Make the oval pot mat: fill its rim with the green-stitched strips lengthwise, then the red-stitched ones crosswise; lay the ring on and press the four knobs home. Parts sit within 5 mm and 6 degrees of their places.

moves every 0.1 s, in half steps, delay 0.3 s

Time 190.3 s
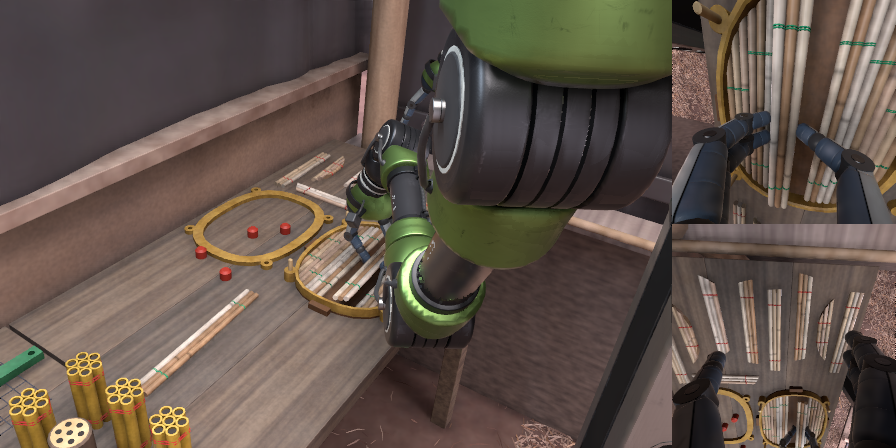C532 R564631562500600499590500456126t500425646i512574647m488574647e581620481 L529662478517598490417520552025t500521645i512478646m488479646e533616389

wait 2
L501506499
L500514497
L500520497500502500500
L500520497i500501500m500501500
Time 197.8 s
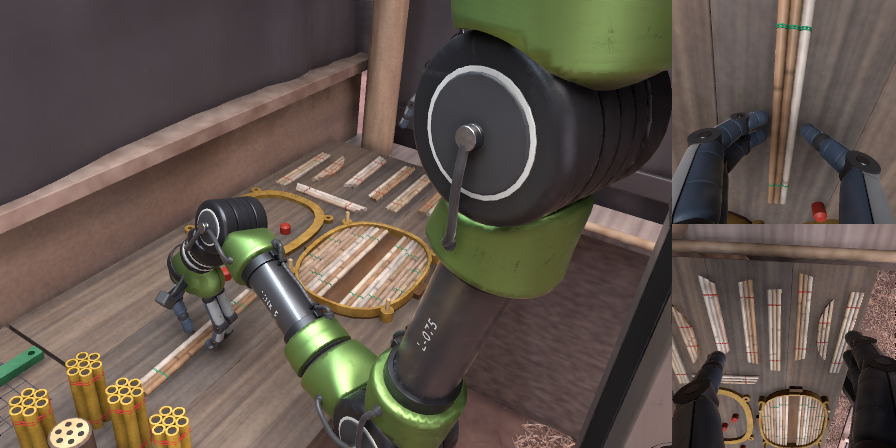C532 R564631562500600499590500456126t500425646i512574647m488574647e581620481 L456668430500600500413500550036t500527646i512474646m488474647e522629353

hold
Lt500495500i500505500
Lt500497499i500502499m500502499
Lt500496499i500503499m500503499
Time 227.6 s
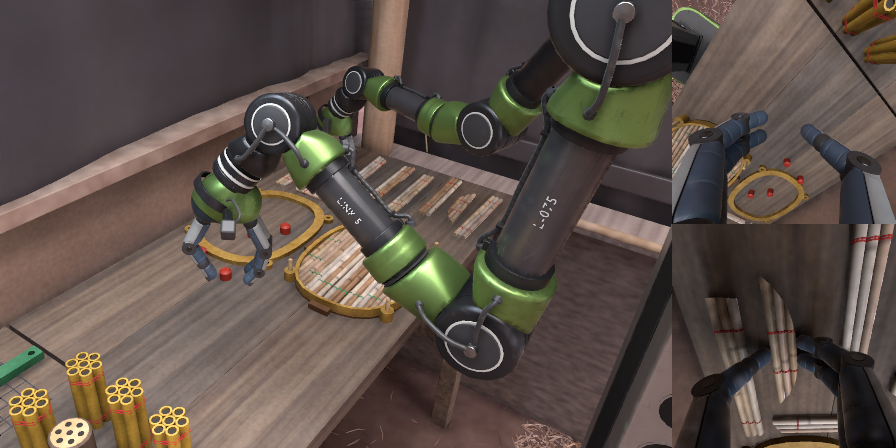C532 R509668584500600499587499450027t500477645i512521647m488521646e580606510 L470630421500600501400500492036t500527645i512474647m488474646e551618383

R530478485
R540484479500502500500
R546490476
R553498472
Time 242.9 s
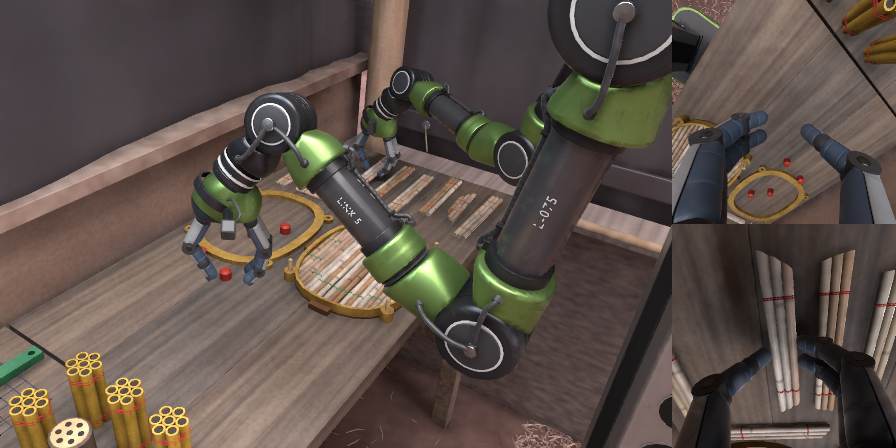C532 R536665577500600499585500448027t500478645i512522646m488522646e598616495 L470630421500600501400500492036t500527645i512474647m488474646e551618383

R532498470
R526498475
R518502484
R510506490
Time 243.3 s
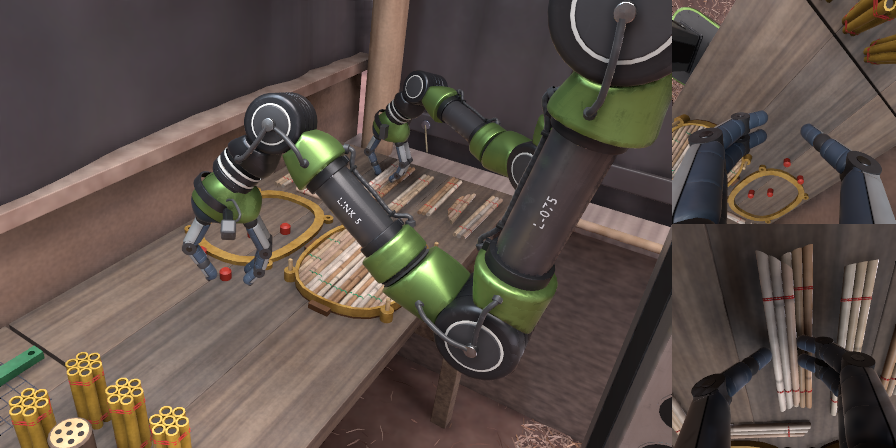C532 R542665572499600499584500446027t500478645i512522646m488522646e603617488 L470630421500600501400500492036t500527645i512474647m488474646e551618383

R504510496
R501510499
R501508499
R501504499
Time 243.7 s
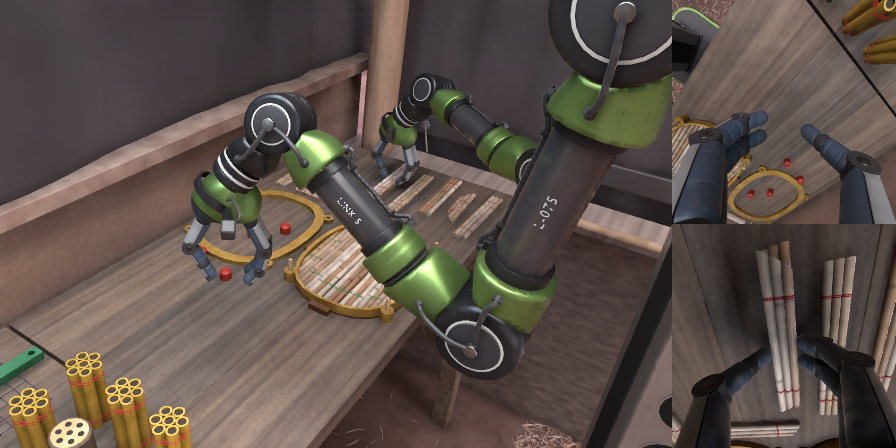C532 R545665569499600499584500446027t500478645i512522646m488522646e604618486 L470630421500600501400500492036t500527645i512474647m488474646e551618383

hold
hold
hold
Rt500501500
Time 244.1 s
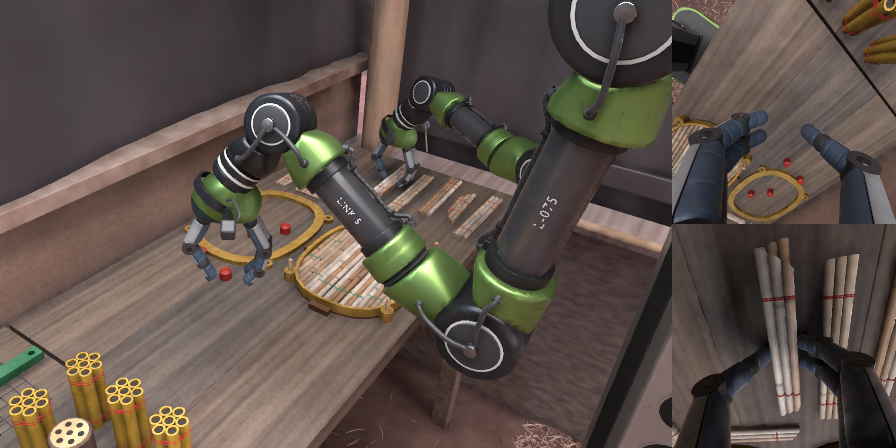C532 R545667569500600499584500446027t500478645i512522646m488522646e604618486 L470630421500600501400500492036t500527645i512474647m488474646e551618383

hold
R500488497i500498499m500498499
R500478494500498500500
R498470483500490500500
R495468469500482500500i500499500m500499500
R493470452500470500500
R494474440500462500500
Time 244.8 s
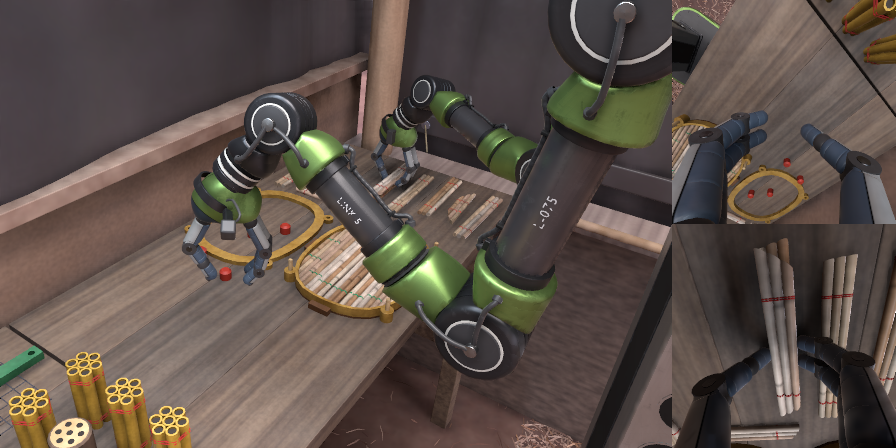C532 R545665569500600499584500446026t500478645i512521646m488521646e604618486 L470630421500600501400500492036t500527645i512474647m488474646e551618383

R491478435500458500500
R491480432500456500500
R493480430500456500500
R491480429500454500500
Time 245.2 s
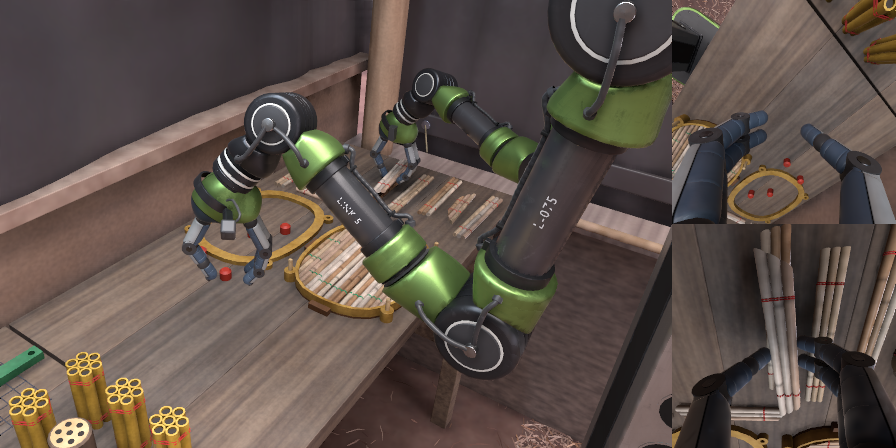C532 R544661562500600499592500460026t500478645i512521646m488521646e606618482 L470630421500600501400500492036t500527645i512474647m488474646e551618383

R491484429500456500500
R491486429501456499500
R490490430504456496500
R488492432504456496500
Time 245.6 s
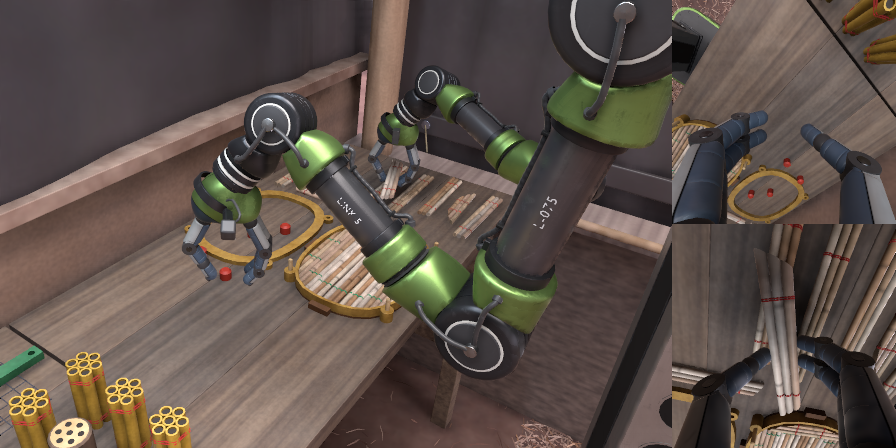C532 R542658551500600500599500483026t500478645i512521646m488521646e609619478 L470630421500600501400500492036t500527645i512474647m488474646e551618383

R488496432506456495500
R490498430504456493500
R491498429504454493500
R493496430504456493500
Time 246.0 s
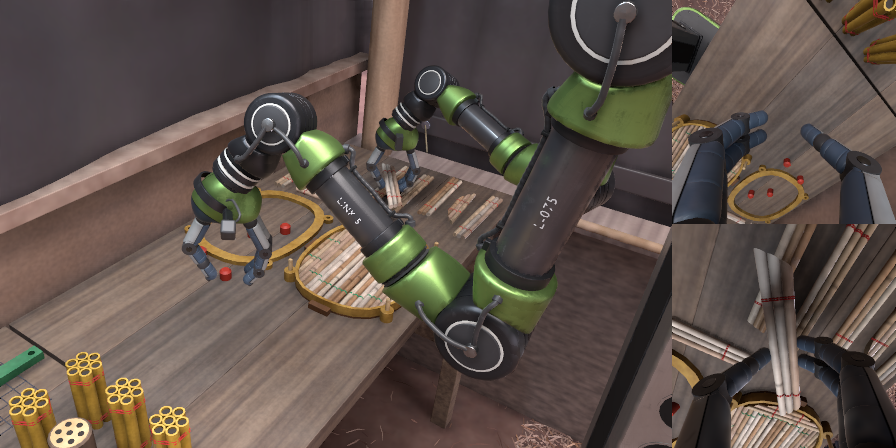C532 R540656541502600503600498507026t500478645i512521646m488521646e611619475 L470630421500600501400500492036t500527645i512474647m488474646e551618383

R493498430504456493500
R493498430504456493500
R490496430503456492500
R490496430503456492500
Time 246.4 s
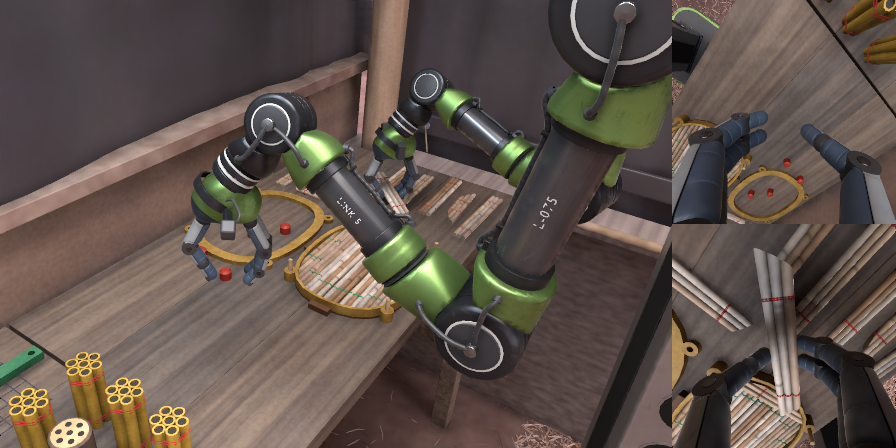C532 R539656530505600506595493530026t500478645i512521646m488521646e614619472 L470630421500600501400500492036t500527645i512474647m488474646e551618383

R490498430503456492500
R490498430503456492500
R491498432502456490500
R491498432503456489500
